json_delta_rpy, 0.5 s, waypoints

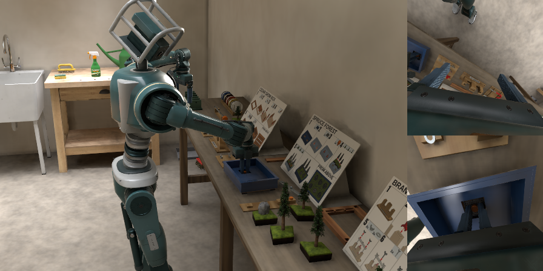R 483 33 27, 0 0 -100, 100 0 0, 15. L 269 329 315, 0 0 -100, -29 96 0, 110. Base. Camera -241 -1736 877, 27 90 -34, 96 -28 0

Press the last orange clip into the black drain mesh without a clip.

{"right": {"position": {"x": 0.8, "y": 0.9, "z": 13.5}, "rotation": {"roll": 0.1, "pitch": -0.1, "yaw": -0.5}, "grip": 0.27}, "left": {"position": {"x": 0.4, "y": 0.4, "z": -0.5}, "rotation": {"roll": -0.4, "pitch": 0.2, "yaw": -0.2}}, "base": {"forward": -0.4, "left": 0.3, "turn_left": 0.0}}
